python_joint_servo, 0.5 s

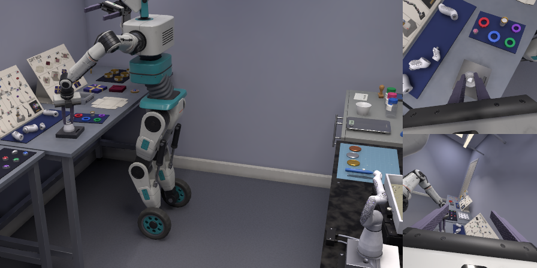R joints 69 21 -33 139 -115 64 21, 321 88 544, 28 96 -7, 94 -26 21, 128. L joints 28 109 -68 106 -54 39 -74, 301 503 70, 23 -27 -93, -78 -63 0, 25. Torso joints 384. Base. Camera -1065 2657 1041, 27 -88 -39, -96 -29 0
right.servo_j([1.203, 0.373, -0.571, 2.421, -2.001, 1.120, 0.360])
right.gripper.move(0.128)
left.servo_j([0.484, 1.909, -1.193, 1.843, -0.940, 0.682, -1.289])
left.gripper.move(0.025)
torso.move(0.384)
base.move(0.000, 0.000, 0.000)

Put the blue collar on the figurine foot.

right.servo_j([1.201, 0.374, -0.572, 2.422, -2.002, 1.119, 0.359])
left.servo_j([0.485, 1.910, -1.196, 1.843, -0.936, 0.682, -1.293])
left.gripper.move(0.040)
